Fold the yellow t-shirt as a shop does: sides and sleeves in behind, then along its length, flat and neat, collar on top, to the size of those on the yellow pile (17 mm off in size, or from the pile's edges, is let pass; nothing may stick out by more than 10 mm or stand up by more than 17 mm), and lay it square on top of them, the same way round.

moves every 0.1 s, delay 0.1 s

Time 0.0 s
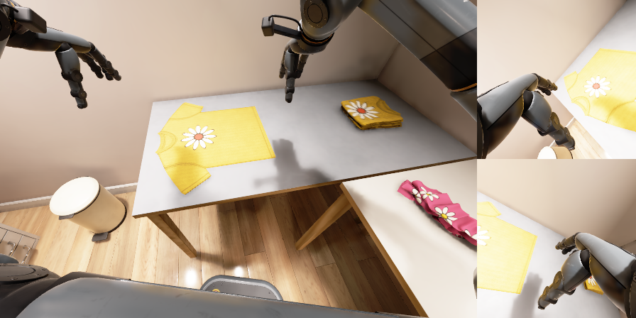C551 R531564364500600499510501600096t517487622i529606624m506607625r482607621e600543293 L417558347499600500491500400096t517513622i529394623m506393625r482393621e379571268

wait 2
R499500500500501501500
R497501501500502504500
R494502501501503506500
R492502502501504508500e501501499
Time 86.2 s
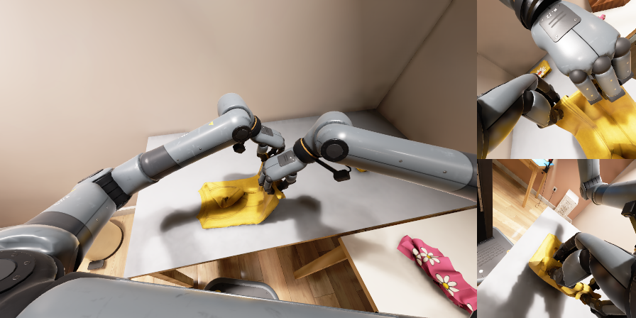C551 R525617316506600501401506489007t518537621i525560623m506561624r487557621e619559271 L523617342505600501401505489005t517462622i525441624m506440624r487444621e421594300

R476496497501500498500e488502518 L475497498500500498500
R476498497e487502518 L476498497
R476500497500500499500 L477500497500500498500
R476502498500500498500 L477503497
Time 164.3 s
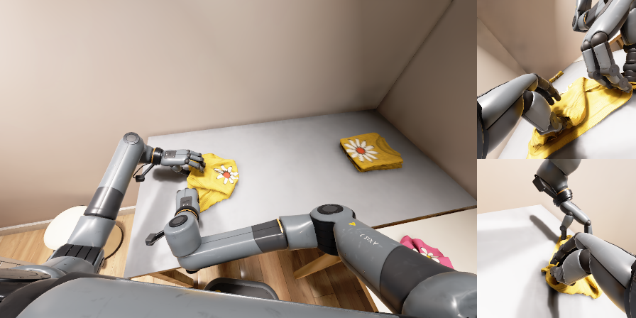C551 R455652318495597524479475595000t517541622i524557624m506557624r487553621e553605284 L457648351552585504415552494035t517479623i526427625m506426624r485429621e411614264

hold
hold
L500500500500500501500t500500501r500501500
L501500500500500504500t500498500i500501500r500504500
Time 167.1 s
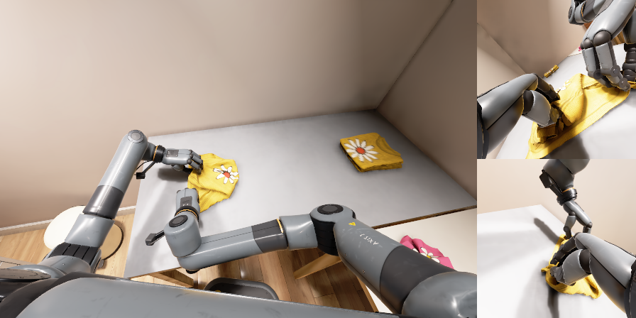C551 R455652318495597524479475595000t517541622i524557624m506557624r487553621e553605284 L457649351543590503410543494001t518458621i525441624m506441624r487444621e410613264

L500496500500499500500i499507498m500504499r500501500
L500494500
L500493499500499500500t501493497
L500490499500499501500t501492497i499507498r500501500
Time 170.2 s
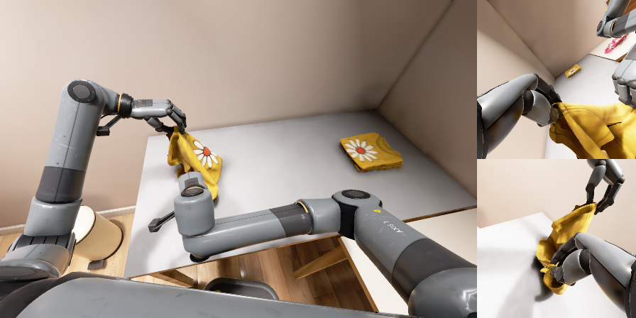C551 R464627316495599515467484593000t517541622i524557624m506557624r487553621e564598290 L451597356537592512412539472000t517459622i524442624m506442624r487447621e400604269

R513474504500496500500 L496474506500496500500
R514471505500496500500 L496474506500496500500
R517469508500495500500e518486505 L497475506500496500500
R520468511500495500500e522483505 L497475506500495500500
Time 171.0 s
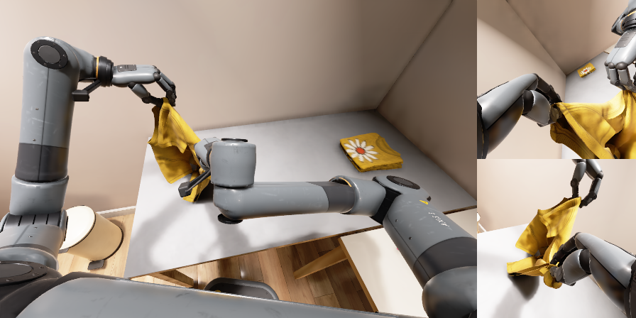C551 R479601325492599514453483587000t517541622i524557624m506557624r487553621e580588293 L448576362535592516417539460000t517459622i524442624m506442624r487447621e397595278

R525465521501495500500 L497477507500495500500
R525466522501495501500 L498479507500496500500
R525468522501495500500 L498480508500496500500
R524470522501495500500 L498482508500495500500
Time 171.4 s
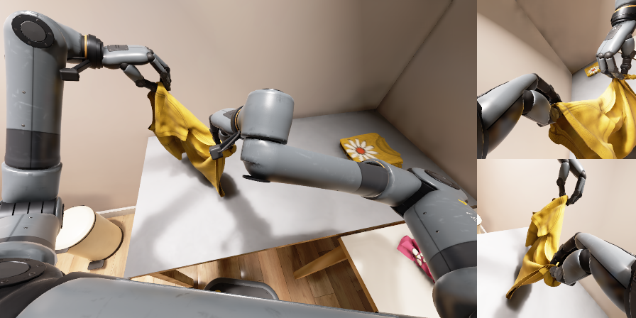C551 R489587334490598515447482583000t517541622i524557624m506556624r487553621e589582292 L446567365534592519420539455000t517459622i524442624m506442624r487447621e396590282

R523472523501496501500 L498484507500495500500
R522474522501497501500e514485498 L498486507500496500500
R521477522502498501500 L498488507500496500500
R520478523502498501500 L498489507501496500500
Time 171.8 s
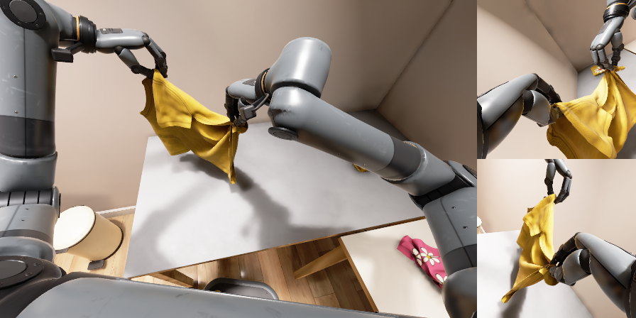C551 R499574344488598516442480579000t517541622i524557624m506556624r487553621e595575291 L445560369532592521423538450000t517459622i524442624m506442624r487447621e396585286

R519479524501498501500 L499489507501495500500
R518480525501498501500 L499489507500496499500
R518481526502498501500 L499489507500496499500
R518481527502498501500 L499490507500496500500
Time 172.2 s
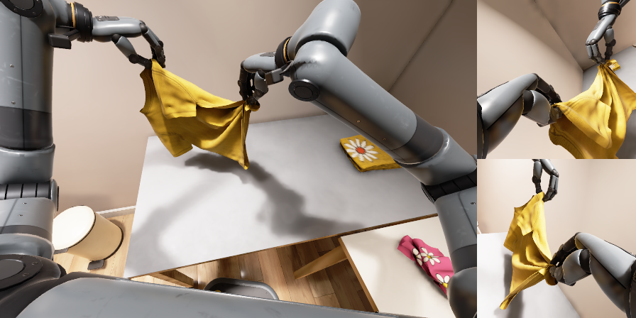C551 R507566355486597517440478577000t517541622i524557624m506556624r487553621e598570291 L444555372532592523426539445000t517459622i524442624m506442624r487447621e396583288

R517482528502498501500 L499491506500496500500
R517482530503499502500 L499491506500496500500
R517483531503499502500 L498491507500496500500
R516484531502499502500 L498492507500496500500
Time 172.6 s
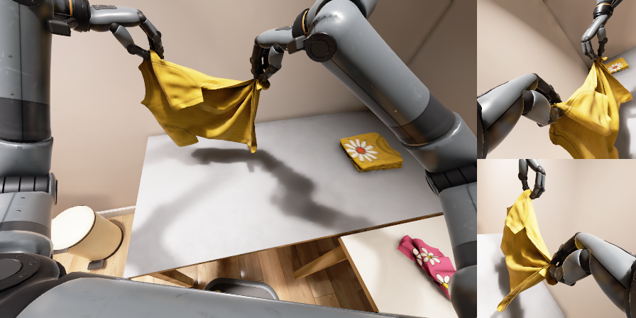C551 R514558368483597520438474574000t517541622i524557624m506556624r487553621e598566293 L444551375530592525430539440000t517459622i524442624m506442624r487447621e396580290

R515485532502499502500 L499493506501496500500
R515486533503499502500 L499494506501496500500
R516487534503499502500 L499495506500497500500
R515488535503499502500 L499496507500497500500
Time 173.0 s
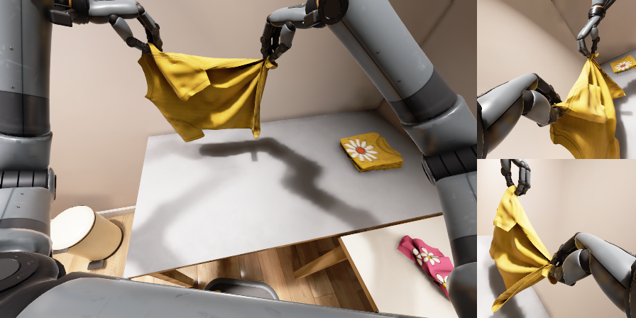C551 R521552382480595523438470572000t517541622i524557624m506556624r487553621e595562296 L443548378529592527433539437000t517459622i524442624m506442624r487447621e396577292

R514490536503500502500 L499497507500496500500
R513491534503500502500 L499498506500497500500
R508495520
R503498506 L500500500500499500500
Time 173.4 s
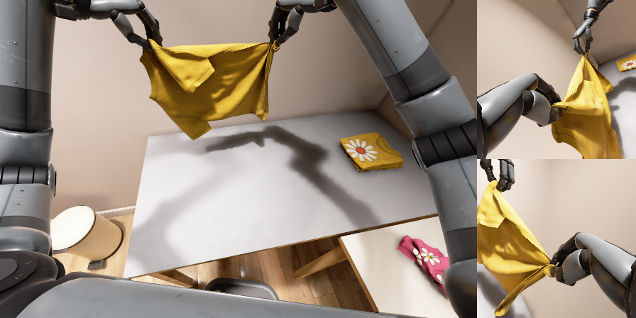C551 R526547397477594526438466571000t517541622i524557624m506556624r487553621e589557300 L443547381527592528436539434000t517459622i524442624m506442624r487447621e396576293

hold
hold
hold
hold
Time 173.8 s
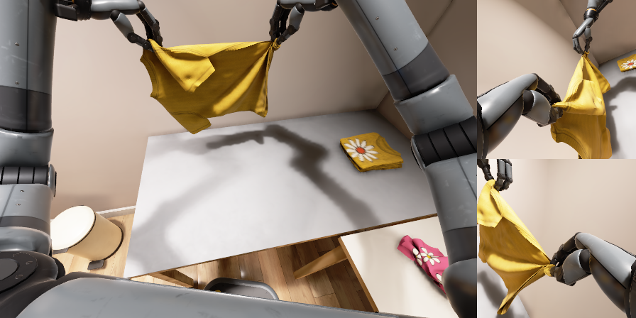C551 R527547397477594526438465570000t517541622i524557624m506556624r487553621e588557301 L443547381527592528437539433000t517459622i524442624m506442624r487447621e396576293

hold
hold
hold
hold
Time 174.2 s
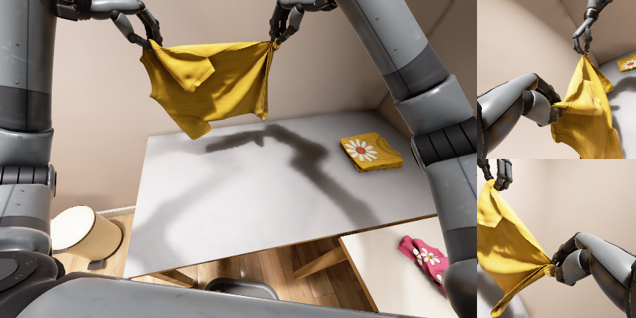C551 R527547397477594526438465570000t517541622i524557624m506556624r487553621e588557300 L443547381527592528437539433000t517459622i524442624m506442624r487447621e396576293

L500499500
hold
hold
hold
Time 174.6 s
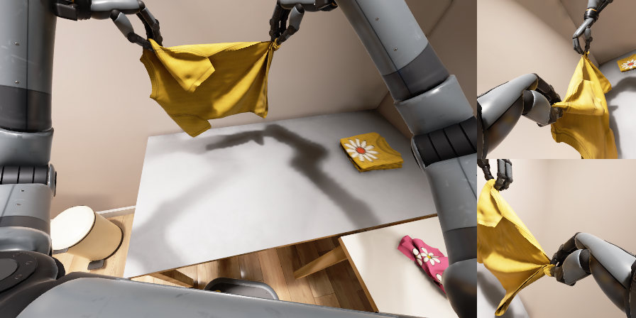C551 R527547397477594526438465571000t517541622i524557624m506556624r487553621e588557300 L443547381527592528436539433000t517459622i524442624m506442624r487447621e396576293

hold
hold
hold
hold
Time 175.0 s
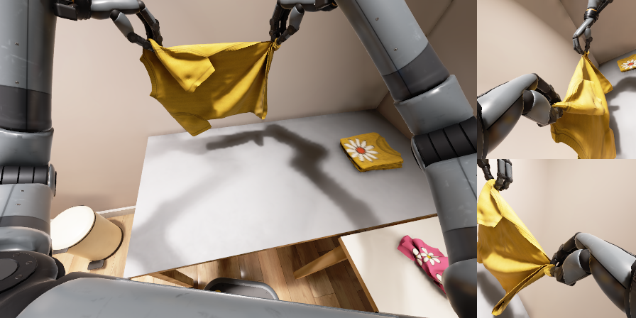C551 R527547397477594526438465571000t517541622i524557624m506556624r487553621e588557300 L443547381527592528437539433000t517459622i524442624m506442624r487447621e396576293

hold
hold
hold
hold
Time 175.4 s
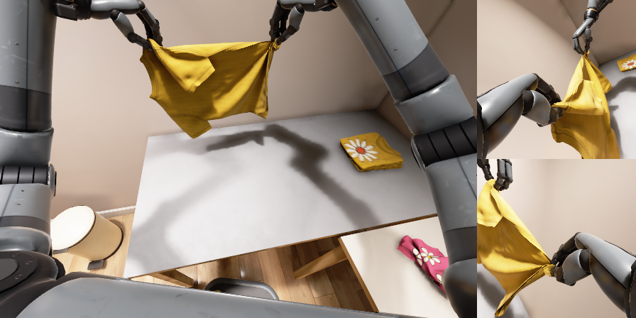C551 R527547397477594526438465571000t517541622i524557624m506556624r487553621e588557300 L443547381527592528437539433000t517459622i524442624m506442624r487447621e396576293

hold
hold
hold
hold
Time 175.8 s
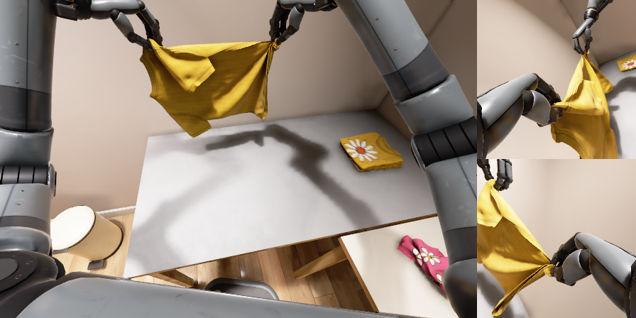C551 R527547397477594526438465571000t517541622i524557624m506556624r487553621e588557300 L443547381527592528437539433000t517459622i524442624m506442624r487447621e396576293

hold
hold
hold
hold
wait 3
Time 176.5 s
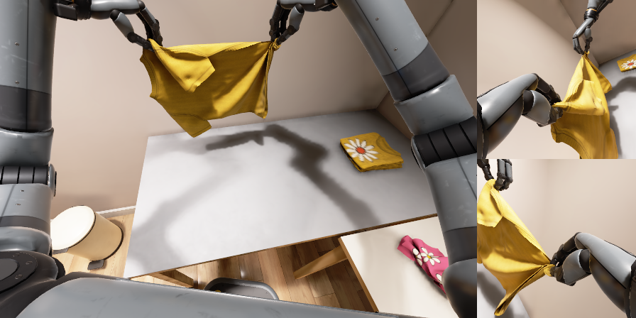C551 R527547397477594526438465571000t517541622i524557624m506556624r487553621e588557300 L443547381527592528437539433000t517459622i524442624m506442624r487447621e396576293

hold
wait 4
R499500511500500501500 L496500510
R497500522501500501500 L493500521
R496501526502500501500 L492501525
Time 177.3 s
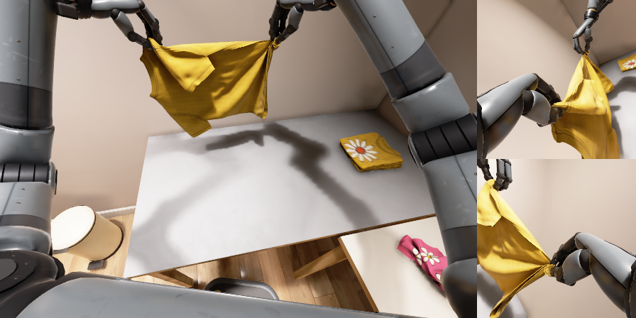C551 R526547401477594526438465570000t517541622i524557624m506556624r487553621e587556302 L442547384527592528436539433000t517459622i524442624m506442624r487447621e397575294

R497502524502500501500 L492501523
R499501518502500502500 L493500518
R499500513 L494500513
R500500509 L496501508
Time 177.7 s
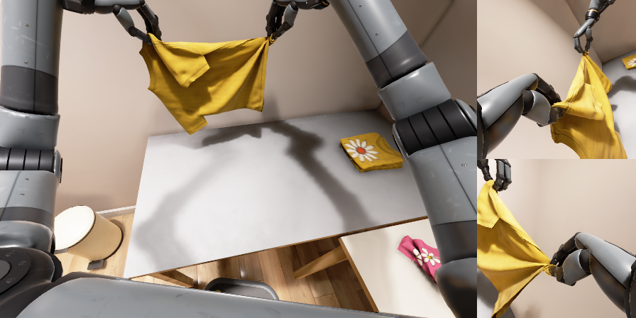C551 R525548410475593528439462569000t517542621i524557624m506554623r487553621e580553304 L439548393527592527436539433000t517459622i524442624m506442624r487447621e400571298

R500502506501500500500 L497502506
R502506504501501500500 L497506503501501500500
R502509502 L498509500501502500500
R502513500 L499513499501503499500
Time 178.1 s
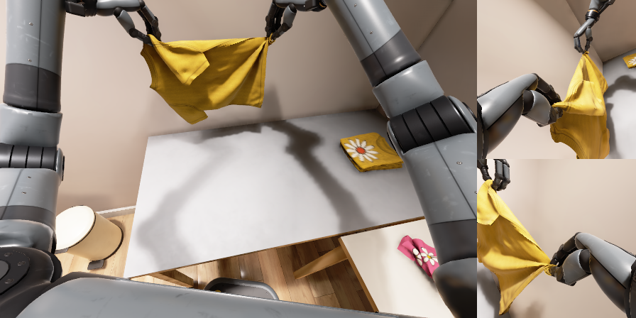C551 R525550412475592529439461569000t517542621i524557624m506554623r487553621e577552305 L437550395527592528436539434000t517459622i524442624m506442624r487447621e401570299

R502517499 L499516499501504499500
R502519496 L499519496502505499500
R502519492 L501520492502505498500
R504520486499499499500e517515491 L502521485501505498500
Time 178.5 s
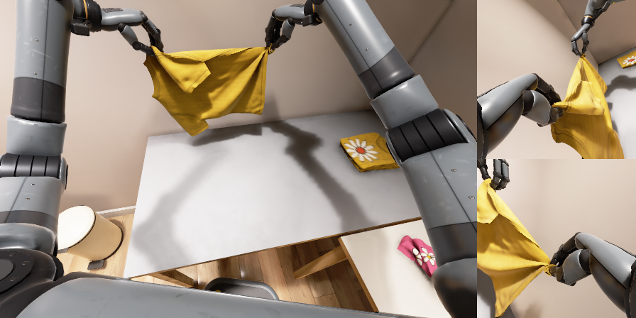C551 R526557411475592529439461569000t517542621i524557624m506554623r487553621e579557304 L437557394531591528432542439000t517459622i524442624m506442624r487447621e400575297

R504522479498499498500 L503522479501506498500
R505524472497499498500 L504523473502507498500
R506525468497499498500 L505525469502507497500
R507526466497499497500 L506527466502507497500
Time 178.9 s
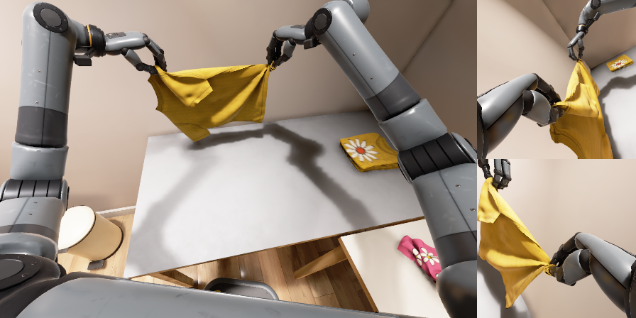C551 R528568402477593527438465570000t517542621i524557624m506554623r487553621e588565299 L439567384536589528429546447000t517458622i525442624m506442624r487447621e398584290

R507526465496499497500 L507527464501508497500
R507527464496499497500 L506527463501508498500
R507527464496499497500 L506528463501508498500
R506527465496499497500 L506528465501508498500
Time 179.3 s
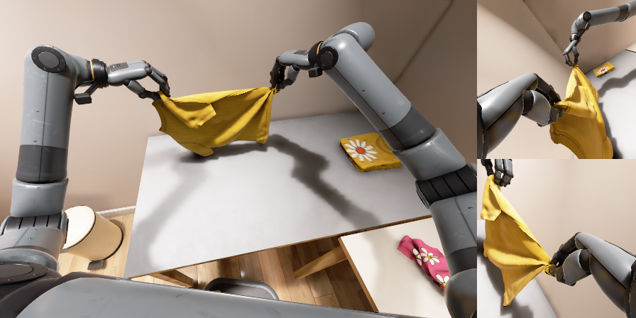C551 R531579386480596522436470570000t517542621i524557624m506554623r487553621e598574290 L442579369542587526425550456000t517458622i525442624m506442624r487447621e397596277

R506526467496499497500 L506527467501507498500
R506526470497499497500 L505526470500507498500
R506527471497499497500 L505527471500507498500
R506527472496498498500 L505527472500507498500
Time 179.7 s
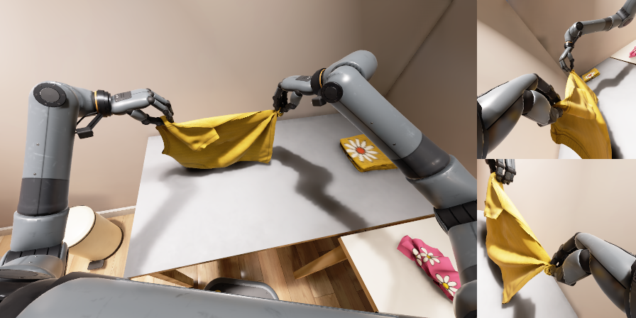C551 R533591372484597518433476571000t517542621i524557624m506554623r487553621e605580280 L445591355548585523423553465000t517458622i525442624m506442624r487447621e399605263

R506527472496498498500 L505528472500507498500
R505527471497499497500e513504478 L505528472500507498500
R505528471497499497500 L505528471500507498500
R505528472496499497500 L504528471500507498500
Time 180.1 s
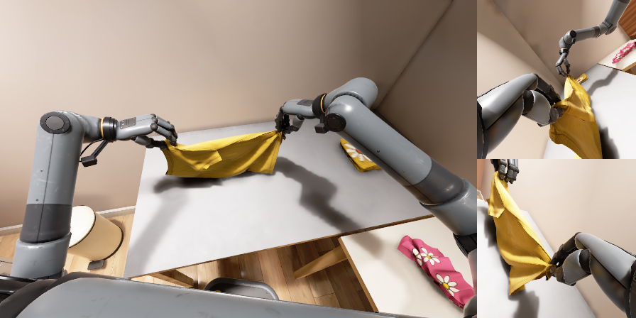C551 R536602360488598513431482570000t517542621i524557624m506554623r487553621e611583270 L447603342552583519422556473000t517458622i525442624m506442624r487447621e402611251

R505527472496499497500 L505528472500507498500
R505527472497498497500 L505528473500506499500
R506527473497498497500 L505527473500505499500
R505526473497499497500 L505525473500505500500
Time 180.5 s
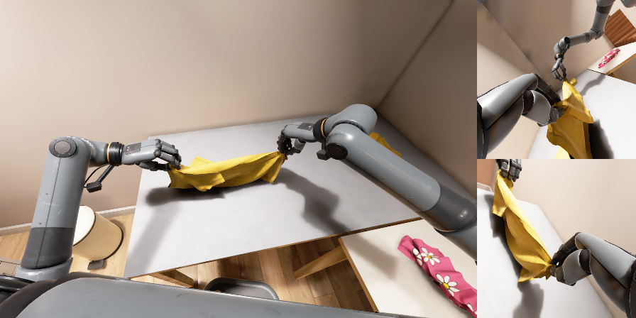C551 R538614347492599509429488569000t517542621i524557624m506554623r487553621e615585260 L450615330556582514421558480000t518458622i525442624m506442624r487447621e405614239

R505524474498499498500 L504524474500505500500
R504523474498499498500 L504524475500504500500
R505523475498499498500 L505523475500503500500
R505522476498498498500 L505522475500503500500
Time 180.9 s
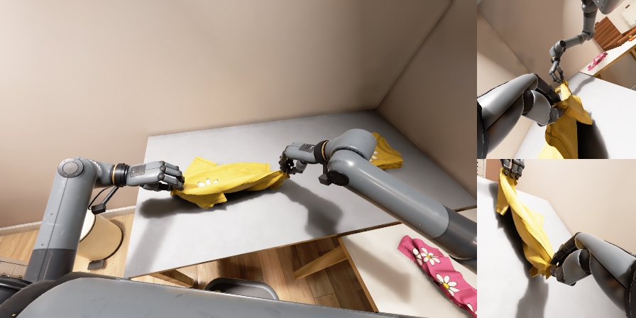C551 R541625336495600505428493569000t517542621i524557624m506554623r487553621e618586250 L452625318557581511420558485000t518458622i525442624m506442624r487447621e408615229

R505522476498498498500 L504522476500503500500
R504522476498499498500 L504522477500503501500
R504521476498499498500 L504521477499503501500
R504520477498498498500 L504520476499503501500
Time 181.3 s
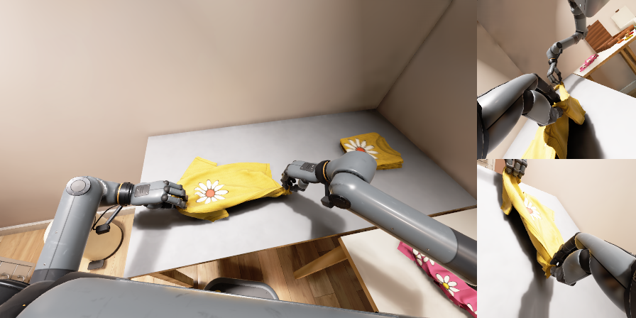C551 R543635325497600503426496567000t517542621i524557624m506554623r487553621e620586241 L454635308557582509419558489000t518458622i525442624m506443624r487447621e412614219

R505520477 L504519477
R505519477499499499500 L504519478500502501500
R503517479499499499500 L504517480
R502511488499499499500 L502510487
